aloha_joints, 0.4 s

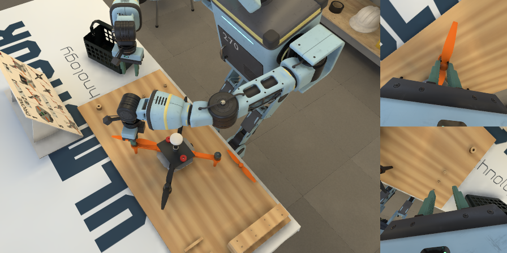R joints 92 47 -71 109 80 -98 15, 467 -229 963, 0 1 -100, 70 -71 0, 42. L joints 98 -2 -88 45 -101 83 3, 597 6 873, 0 0 -100, -71 -71 0, 18. Torso joints 457. Base. Camera 858 602 1946, -37 -41 -83, -80 59 7
[1.704, -0.037, -1.532, 0.785, -1.763, 1.449, 0.046, 0.16, 1.612, 0.821, -1.245, 1.897, 1.401, -1.718, 0.254, 0.38, 0.457, 0.000, 0.000, 0.000]

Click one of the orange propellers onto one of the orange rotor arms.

[1.687, -0.049, -1.538, 0.756, -1.768, 1.430, 0.032, 0.00, 1.613, 0.819, -1.245, 1.891, 1.401, -1.718, 0.250, 0.38, 0.457, 0.000, 0.000, 0.000]
